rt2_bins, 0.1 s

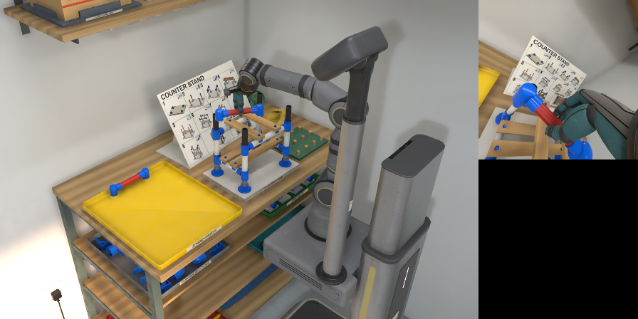R 450 -5 295, 0 0 -100, 84 -54 0, 14, tips 13 26 105, 18 52 106, 3 53 105. Base. Camera -541 1062 1097, 56 -60 -57, -73 -68 0

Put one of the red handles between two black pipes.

0 129 118 129 127 127 113 255 128 128 128 128 128 128 128 128 128 128 128 128
